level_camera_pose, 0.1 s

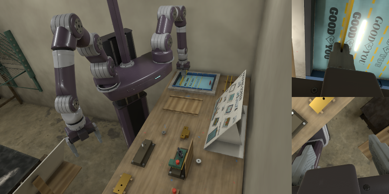R -335 607 541, 0 100 0, -82 0 -58, 94. L 172 848 1373, 0 100 0, 91 0 -41, 2. Base. Camera 904, -9 59 80, 99 15 0
R416652385500600500418500442094 L543712593500600500591500459002 B500500500

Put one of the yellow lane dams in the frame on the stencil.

L543713593500600500591500459000
